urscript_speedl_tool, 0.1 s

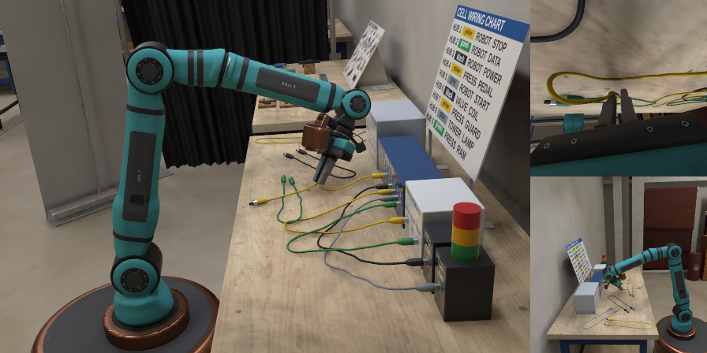R 102 575 1398, -48 79 -39, 64 0 -77, 9. Base. Camera 608, -3 37 93, 100 8 0

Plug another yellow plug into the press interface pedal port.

speedl(in_tool([0.000, 0.000, 0.000, 0.00, 0.00, 0.00]), a=5)
rq_move(190)
set_base([0.000, 0.000, 0.00])
